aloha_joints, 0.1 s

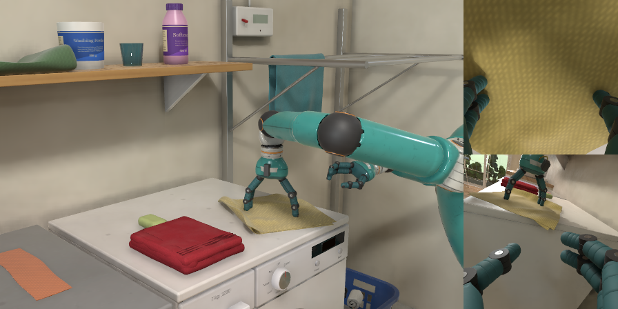R joints 64 45 -38 120 80 -27 49, 468 85 881, 20 97 -10, 93 -16 33, 45, tips 0 -32 145, 12 30 146, -12 30 146. L joints -40 118 71 98 -73 83 -133, 469 411 867, 0 0 -100, -94 -34 0, 121, tips 0 70 146, 12 -68 147, -12 -68 146. Torso joints 333. Camera -362 1394 1317, 69 -69 -23, -71 -71 0
[-0.705, 2.062, 1.247, 1.719, -1.270, 1.457, -2.328, 0.96, 0.000, 0.070, 0.146, 0.012, -0.068, 0.147, -0.012, -0.068, 0.146, 1.115, 0.784, -0.659, 2.089, 1.388, -0.474, 0.858, 0.36, 0.000, -0.032, 0.145, 0.012, 0.030, 0.146, -0.012, 0.030, 0.146, 0.333]

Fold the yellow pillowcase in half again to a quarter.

[-0.700, 2.041, 1.231, 1.709, -1.274, 1.457, -2.228, 0.95, 0.000, 0.069, 0.146, 0.012, -0.068, 0.147, -0.012, -0.068, 0.147, 1.115, 0.784, -0.659, 2.088, 1.387, -0.474, 0.859, 0.36, 0.000, -0.032, 0.145, 0.012, 0.031, 0.146, -0.012, 0.031, 0.146, 0.333]
